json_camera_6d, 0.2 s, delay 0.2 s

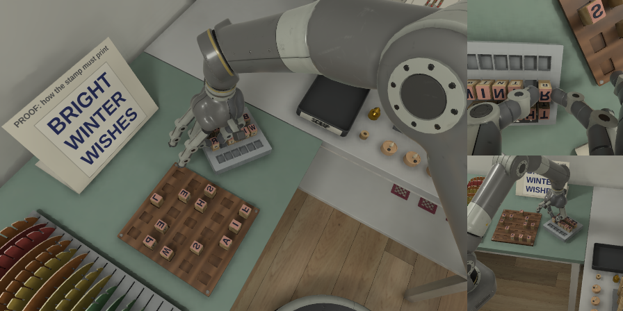R -46 -40 824, -11 51 85, -90 31 -31, 13, tips 0 -20 175, 30 95 176, 0 17 177, -30 94 176. Camera 749, 5 -49 -87
{"arm": {"position": [-0.046, -0.040, 0.824], "rotation": [0.420, 0.801, -0.426, -0.900, 0.310, -0.305], "gripper": 0.013, "thumb": [0.000, -0.020, 0.175], "index": [0.030, 0.095, 0.176], "middle": [0.000, 0.017, 0.177], "ring": [-0.030, 0.094, 0.176]}}

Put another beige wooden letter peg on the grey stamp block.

{"arm": {"position": [-0.046, -0.039, 0.825], "rotation": [0.420, 0.801, -0.426, -0.900, 0.310, -0.305], "gripper": 0.021, "thumb": [0.000, -0.024, 0.175], "index": [0.030, 0.095, 0.176], "middle": [0.000, 0.020, 0.177], "ring": [-0.030, 0.094, 0.176]}}
